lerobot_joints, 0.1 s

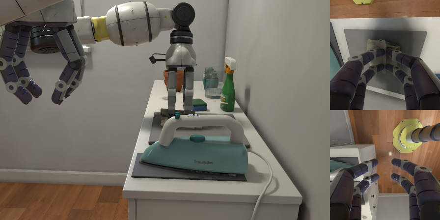R joints 114 27 -81 118 -62 96 125, 451 -88 1020, 0 0 -100, -86 51 0, 44, tips 29 -35 235, 29 35 235, -29 35 235, -29 -34 234. L joints 92 -1 -68 21 -96 101 84, 937 104 860, -12 -21 -97, 48 84 -24, 0, tips 30 14 234, 29 -11 233, -29 -13 234, -29 13 233. Torso joints 477. Camera 331 -857 1201, 47 83 -29, 87 -49 2
{"right_j1.pos": 114.0, "right_j2.pos": 27.1, "right_j3.pos": -81.4, "right_j4.pos": 118.1, "right_j5.pos": -62.4, "right_j6.pos": 96.4, "right_j7.pos": 125.0, "right_grip.pos": 22, "right_thumb_x.pos": 29.4, "right_thumb_y.pos": -35.1, "right_thumb_z.pos": 234.7, "right_index_x.pos": 29.5, "right_index_y.pos": 34.9, "right_index_z.pos": 234.6, "right_middle_x.pos": -29.5, "right_middle_y.pos": 35.0, "right_middle_z.pos": 234.8, "right_ring_x.pos": -29.5, "right_ring_y.pos": -34.5, "right_ring_z.pos": 234.4, "left_j1.pos": 92.2, "left_j2.pos": -1.2, "left_j3.pos": -68.1, "left_j4.pos": 21.5, "left_j5.pos": -96.0, "left_j6.pos": 101.2, "left_j7.pos": 84.0, "left_grip.pos": 0, "left_thumb_x.pos": 29.7, "left_thumb_y.pos": 14.3, "left_thumb_z.pos": 233.8, "left_index_x.pos": 29.5, "left_index_y.pos": -11.3, "left_index_z.pos": 233.2, "left_middle_x.pos": -29.5, "left_middle_y.pos": -12.9, "left_middle_z.pos": 233.6, "left_ring_x.pos": -29.5, "left_ring_y.pos": 12.7, "left_ring_z.pos": 233.2, "t1.pos": 476.8}

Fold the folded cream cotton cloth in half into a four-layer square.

{"right_j1.pos": 114.0, "right_j2.pos": 27.0, "right_j3.pos": -81.4, "right_j4.pos": 118.1, "right_j5.pos": -62.4, "right_j6.pos": 96.4, "right_j7.pos": 125.0, "right_grip.pos": 22, "right_thumb_x.pos": 29.4, "right_thumb_y.pos": -35.2, "right_thumb_z.pos": 234.7, "right_index_x.pos": 29.5, "right_index_y.pos": 34.5, "right_index_z.pos": 234.8, "right_middle_x.pos": -29.5, "right_middle_y.pos": 35.5, "right_middle_z.pos": 234.6, "right_ring_x.pos": -29.5, "right_ring_y.pos": -34.4, "right_ring_z.pos": 234.5, "left_j1.pos": 91.9, "left_j2.pos": -0.6, "left_j3.pos": -68.4, "left_j4.pos": 23.0, "left_j5.pos": -96.3, "left_j6.pos": 101.0, "left_j7.pos": 84.8, "left_grip.pos": 0, "left_thumb_x.pos": 29.7, "left_thumb_y.pos": 9.4, "left_thumb_z.pos": 231.8, "left_index_x.pos": 29.5, "left_index_y.pos": -5.3, "left_index_z.pos": 231.0, "left_middle_x.pos": -29.5, "left_middle_y.pos": -6.7, "left_middle_z.pos": 231.1, "left_ring_x.pos": -29.5, "left_ring_y.pos": 6.6, "left_ring_z.pos": 230.9, "t1.pos": 476.8}
